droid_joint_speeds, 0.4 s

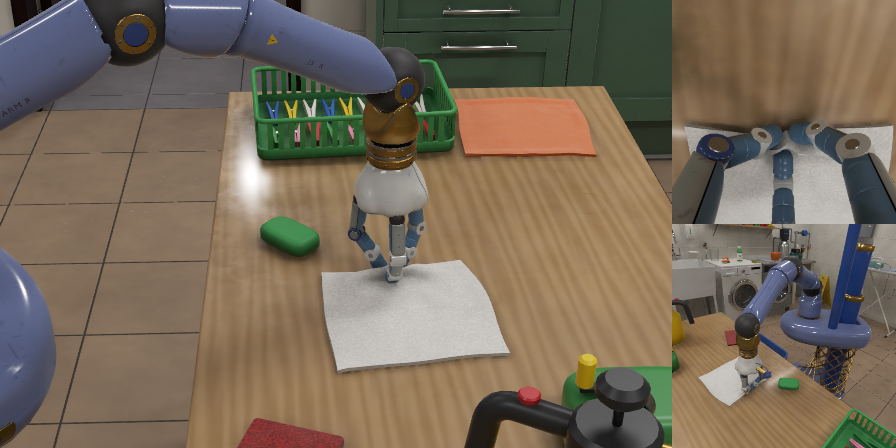R joints -65 60 3 59 -4 61 46, 304 561 15, 1 0 -100, 93 38 1, 13, tips 0 -11 146, 12 7 147, -16 9 146. Torso joints 432. Camera 1063 -342 785, -59 62 -52, 73 68 0

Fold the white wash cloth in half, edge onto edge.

[0.02, -0.01, 0.00, 0.02, 0.00, -0.01, -0.02, 1.00, 0.000, 0.016, 0.001, -0.012, -0.008, 0.001, 0.010, -0.005, 0.002, 0.000]
